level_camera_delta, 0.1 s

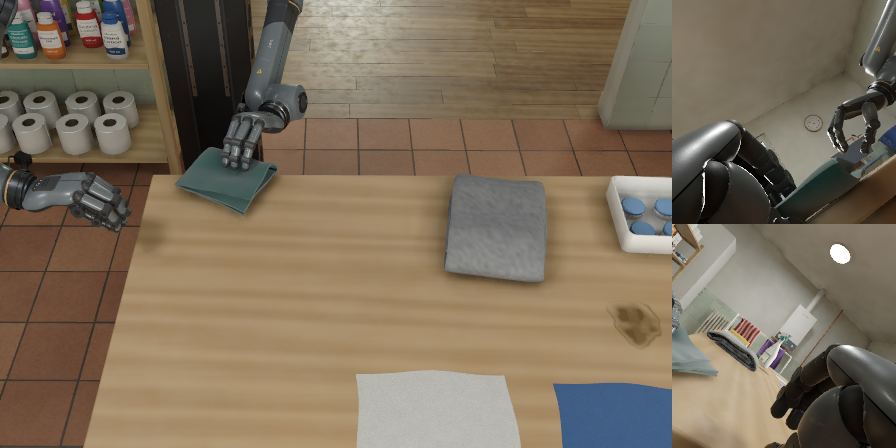R -364 885 882, 65 75 -9, 75 -66 -10, 22, tips 16 28 124, 25 66 125, 6 66 125, -14 66 121. L -188 924 1067, -31 45 -84, 16 89 42, 13, tips 16 -28 124, 24 -58 126, 6 -59 126, -13 -54 122. Camera 1803, 0 71 70, 100 0 0

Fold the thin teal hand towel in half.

R500500500500500500501t500499500i500500500m500500500r500500500 L500501500500500500487t503470490i498519493m500508495r501506498
